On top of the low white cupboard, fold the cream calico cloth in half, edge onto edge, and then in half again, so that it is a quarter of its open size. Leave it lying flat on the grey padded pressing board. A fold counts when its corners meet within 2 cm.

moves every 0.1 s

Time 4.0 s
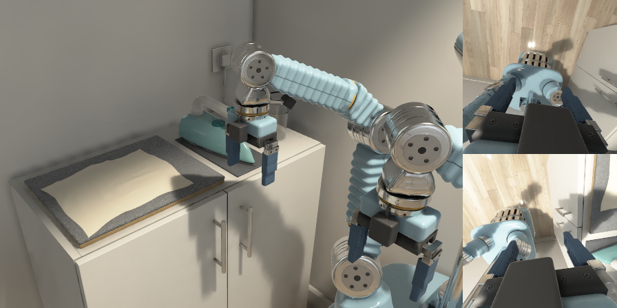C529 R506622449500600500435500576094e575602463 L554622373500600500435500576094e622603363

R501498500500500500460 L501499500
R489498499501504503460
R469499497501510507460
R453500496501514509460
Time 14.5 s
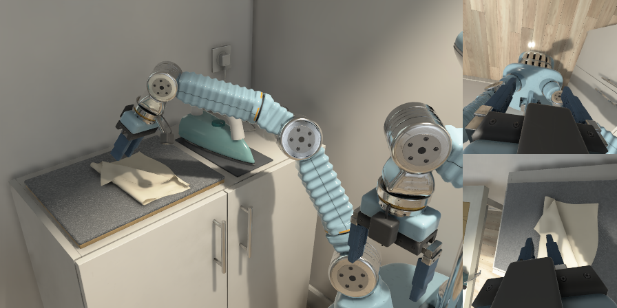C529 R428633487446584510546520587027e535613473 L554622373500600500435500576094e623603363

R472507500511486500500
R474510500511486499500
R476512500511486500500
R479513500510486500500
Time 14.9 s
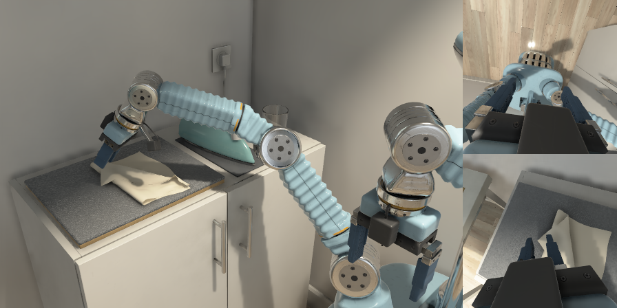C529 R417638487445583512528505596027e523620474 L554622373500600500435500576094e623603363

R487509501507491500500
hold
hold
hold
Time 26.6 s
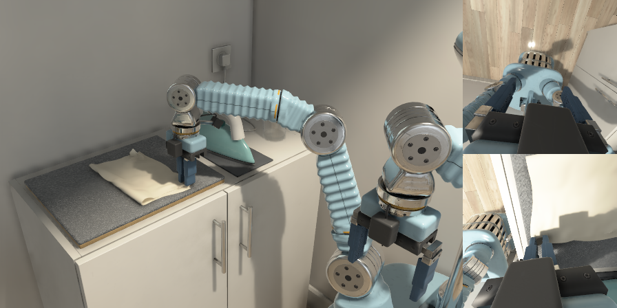C529 R469651485497600497429500570012e548607470 L554622373500600500435500576094e622603363

R501502500
R501501500
hold
hold
hold
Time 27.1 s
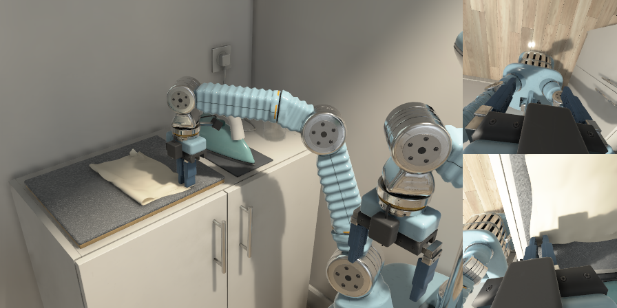C529 R469652485497600497429500570012e548607470 L554622373500600500434500576094e622603363

R499491501502508501495
R496483502504515502500
R492480503505518503500
R489483504504519504500
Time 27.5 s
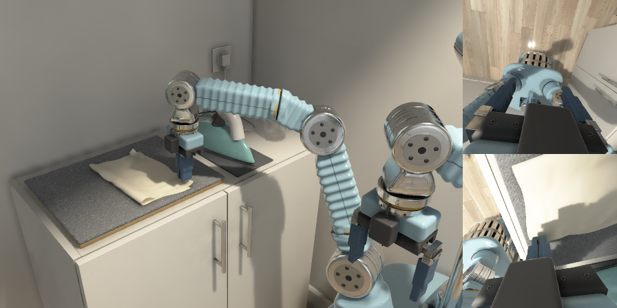C529 R467647486495600502441495581005e547607470 L554622373500600500434500576094e623603363

R486485505504519504500
R485486506504518504500
R484488507504518505500
R484489507504518505500
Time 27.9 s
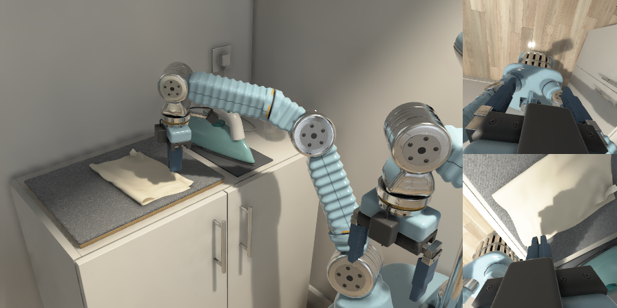C529 R461642488491599510465488593005e541609472 L554622373500600500435500576094e623603363

R483490507504518505500
R482492507503518506500
R483493508503518506500
R483493509503518507500
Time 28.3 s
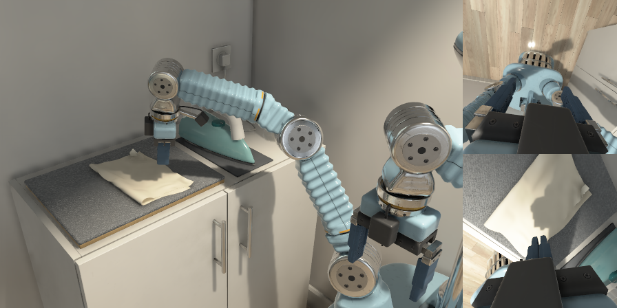C529 R453639491487598517491482598005e534613474 L554622373500600500435500576094e623603363

R482494508503517507500
R483495509503517507500
R484495509503517509500
R485496509503516510500
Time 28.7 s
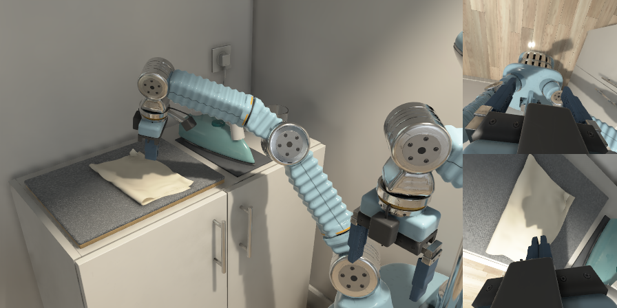C529 R446638495483595524517479596005e528617473 L554622373500600500435500576094e623603363

R485496509503516511500
R484498510503516511500
R485499510502516511500
R486500510502516510500
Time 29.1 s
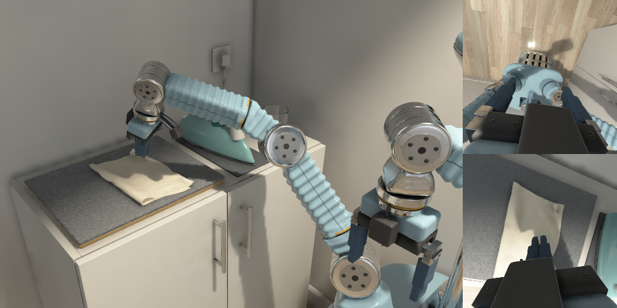C529 R440637498476592532539479590005e526618473 L554622373500600500434500576094e623603363

R486501511502516510500
R487502512501516510500
R488503513500516511500
R488505513500516510500
